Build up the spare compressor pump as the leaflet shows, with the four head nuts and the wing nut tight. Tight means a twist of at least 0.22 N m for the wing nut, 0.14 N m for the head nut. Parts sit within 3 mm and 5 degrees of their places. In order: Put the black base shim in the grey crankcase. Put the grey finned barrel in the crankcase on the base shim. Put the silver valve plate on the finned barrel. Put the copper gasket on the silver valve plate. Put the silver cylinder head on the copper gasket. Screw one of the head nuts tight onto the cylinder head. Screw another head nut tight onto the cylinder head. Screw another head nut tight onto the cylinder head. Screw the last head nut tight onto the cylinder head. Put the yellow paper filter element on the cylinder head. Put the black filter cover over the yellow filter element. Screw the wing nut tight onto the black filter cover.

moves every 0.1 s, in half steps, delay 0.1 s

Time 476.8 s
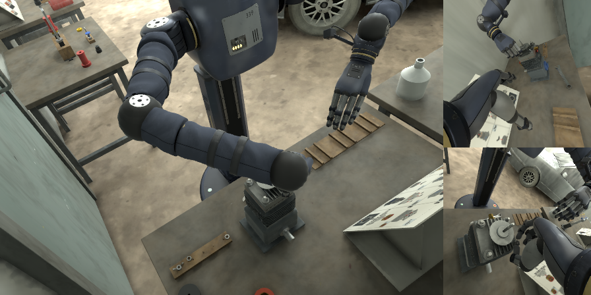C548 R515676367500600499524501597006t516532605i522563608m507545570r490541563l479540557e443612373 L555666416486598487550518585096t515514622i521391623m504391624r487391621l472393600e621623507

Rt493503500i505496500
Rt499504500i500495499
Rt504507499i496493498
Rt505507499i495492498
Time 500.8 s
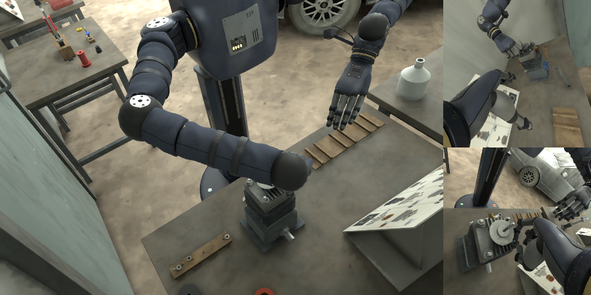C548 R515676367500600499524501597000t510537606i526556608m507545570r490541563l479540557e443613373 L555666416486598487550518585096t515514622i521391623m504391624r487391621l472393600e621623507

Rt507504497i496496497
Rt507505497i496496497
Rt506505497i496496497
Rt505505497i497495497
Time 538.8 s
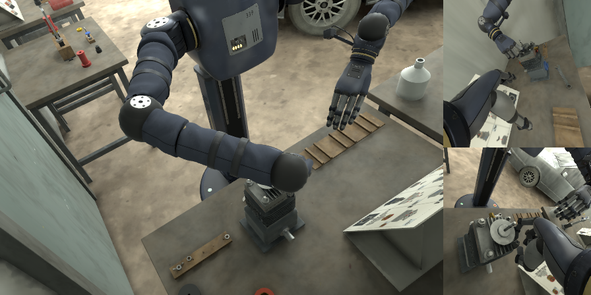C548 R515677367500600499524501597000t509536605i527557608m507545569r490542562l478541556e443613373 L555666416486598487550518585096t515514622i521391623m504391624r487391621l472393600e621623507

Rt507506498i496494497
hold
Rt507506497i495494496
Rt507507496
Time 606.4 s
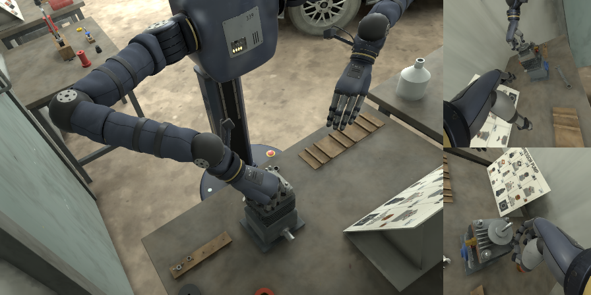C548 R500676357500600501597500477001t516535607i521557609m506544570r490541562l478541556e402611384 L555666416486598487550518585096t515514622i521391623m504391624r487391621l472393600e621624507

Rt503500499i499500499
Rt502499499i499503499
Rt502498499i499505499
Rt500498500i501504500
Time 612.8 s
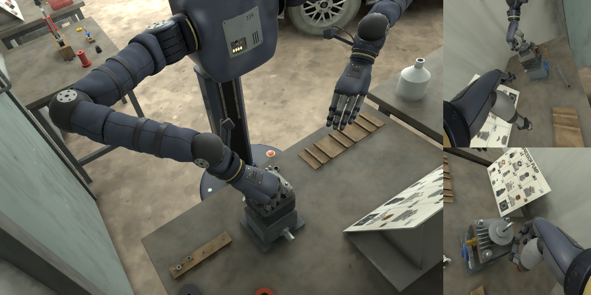C548 R500676358500600501597500477005t520532606i518561609m506544570r490541562l478541556e402611384 L555666416486598487550518585096t515514622i521391623m504391624r487391621l472393600e621624507

Rt489502500i510496500
Rt492503500i506496500
Rt498504499i501495499
Rt503506499i497493498
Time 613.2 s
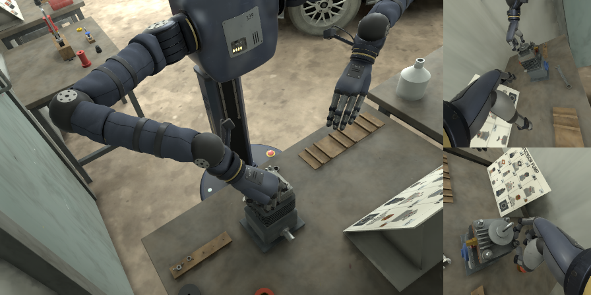C548 R500676358500600501597500477002t509534606i528559609m506544570r490541562l478541556e402611384 L555666416486598487550518585096t515514622i521391623m504391624r487391621l472393600e621624507

Rt505508498i495492497
Rt505505499
Rt506505498i496496497
hold
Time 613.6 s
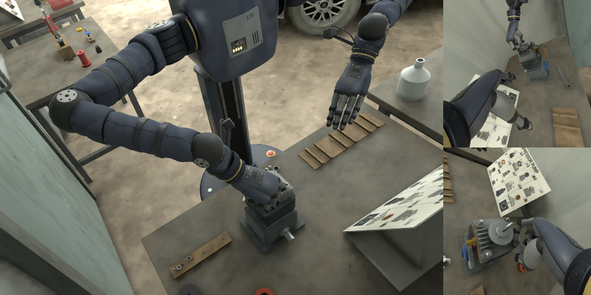C548 R500676358500600500597500477000t509537606i526555609m506544570r490541562l478541556e402611384 L555666416486598487550518585096t515514622i521391623m504391624r487391621l472393600e621624507

Rt507504497i496496497
Rt507505497
Rt507505497i496495497
Rt506506497
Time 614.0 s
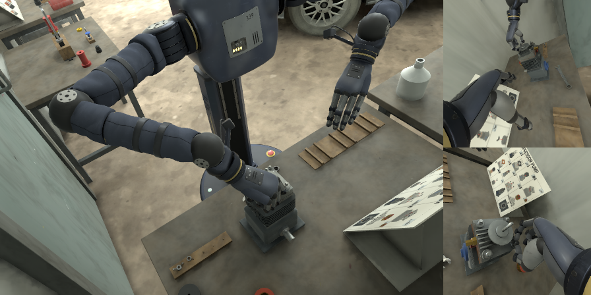C548 R500676357500600500597500477001t513535607i523556609m506544570r490541562l478541556e402611384 L555666416486598487550518585096t515514622i521391623m504391624r487391621l472393600e621624507

Rt506506497i498495497
Ri499495497
Rt503500499i499501499
Rt502498499i498504499
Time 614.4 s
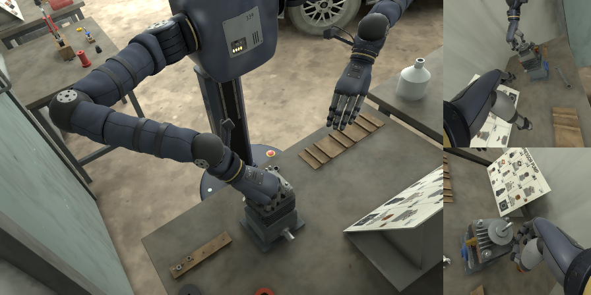C548 R500676357500600501597500477001t518534606i519557609m506544570r490541562l478541556e402611384 L555666416486598487550518585096t515514622i521391623m504391624r487391621l472393600e621624507

Ri499505500
Rt498498500i502503500
Rt493500500i507500500
Rt489501501i510497500
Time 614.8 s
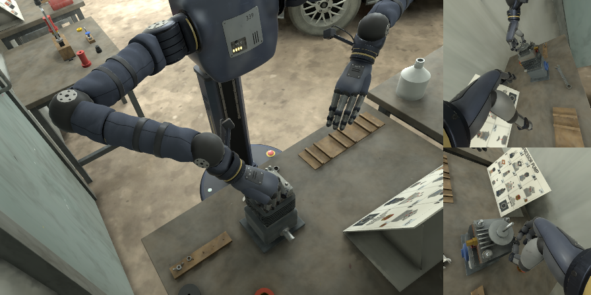C548 R500676358500600501597500477006t519532605i518562609m506544570r490541562l478541556e402611384 L555666416486598487550518585096t515514622i521391623m504391624r487391621l472393600e621624507

Rt490502500i508496500
Rt495504500i503495500
R500500500t501506499i498494499
Rt505508498i495492497
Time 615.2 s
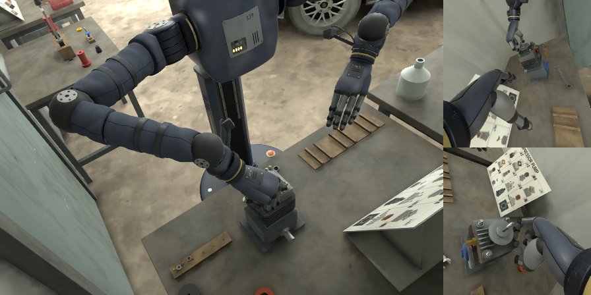C548 R500676358500600500597500477002t508534606i529558609m506544570r490541562l478541556e402611384 L555666416486598487550518585096t515514622i521391623m504391624r487391621l472393600e621624507

Rt506505499
hold
Rt506504498i496495497
Rt506504498i496496497
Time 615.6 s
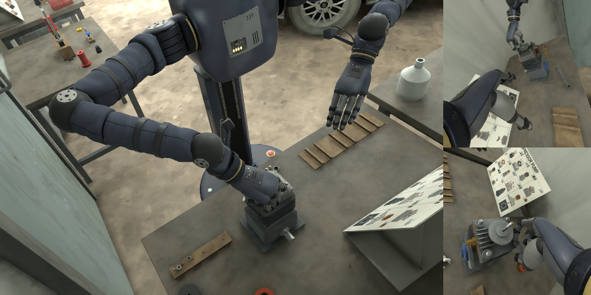C548 R500676358500600500597500477000t510537606i526555609m506544570r490541562l478541556e402611384 L555666416486598487550518585096t515514622i521391623m504391624r487391621l472393600e621624507

Rt507504497i496496497
Rt507505497i496495497
Rt507505497i496495497
Rt506506497
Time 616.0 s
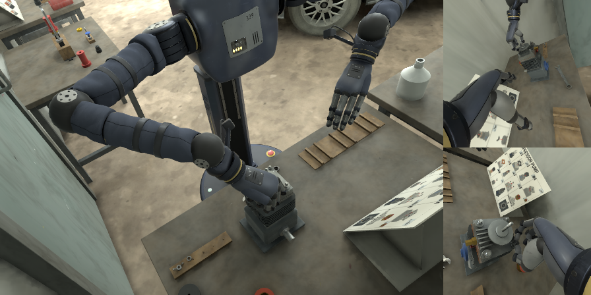C548 R500676357500600500597500477001t514535606i522557609m506544570r490541562l478541556e402611384 L555666416486598487550518585096t515514622i521391623m504391624r487391621l472393600e621624507

Rt505506497
Rt503500500i499500500
Rt502499500i499503500
Rt502498499i499505499
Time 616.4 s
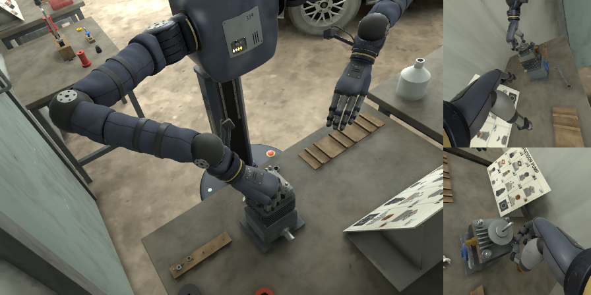C548 R500676357500600501597500477001t519534606i519558609m506544570r490541562l478541556e402611384 L555666416486598487550518585096t515514622i521391623m504391624r487391621l472393600e621624507

Rt500498499i501504499
Rt495499500i505502500
Rt490501500i509498500
Rt489502500i509496500
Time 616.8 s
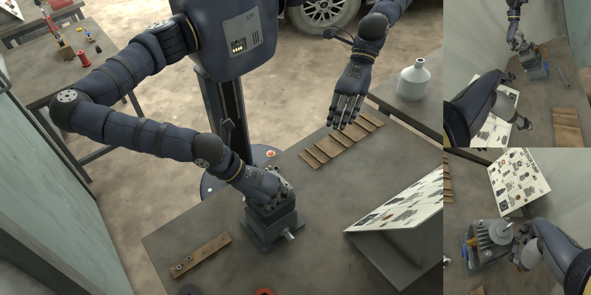C548 R500676358500600501597500477006t518532605i520562608m506544570r490541562l478541556e402611384 L555666416486598487550518585096t515514622i521391623m504391624r487391621l472393600e621624507

Rt493503500i505495500
R500500500t499505500i500494499
Rt504507499i496493498
Rt505507498i495493497
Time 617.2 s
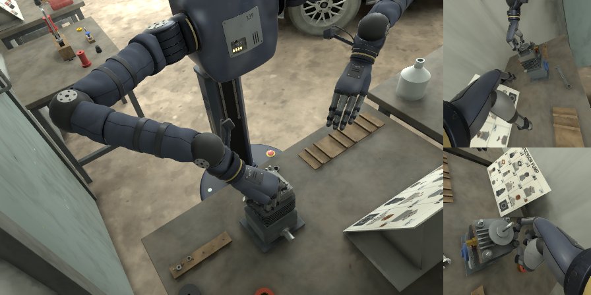C548 R500676358500600500597500477000t508535606i528557608m506544570r490541562l478541556e402611384 L555666416486598487550518585096t515514622i521391623m504391624r487391621l472393600e621624507

Rt505505499i496495498
Rt506504498
Rt506504498
Rt506504497i496495497
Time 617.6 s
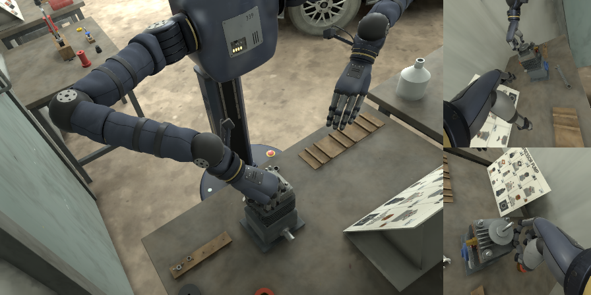C548 R500676358500600500597500477000t510537607i525555609m506544570r490541562l478541556e402611384 L555666416486598487550518585096t515514622i521391623m504391624r487391621l472393600e621624507

Rt507505497i496496497
Rt507505497i496496497
Rt507506497i497495497
Rt506506497
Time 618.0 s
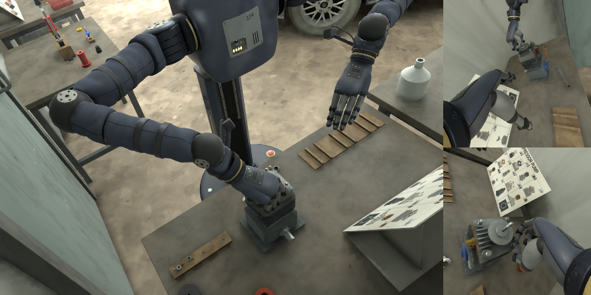C548 R500676357500600500597500477001t515535607i522557609m506544570r490541562l478541556e402611384 L555666416486598487550518585096t515514622i521391623m504391624r487391621l472393600e621624507

hold
Rt502499500i499502500
Rt502498499i499505499
hold
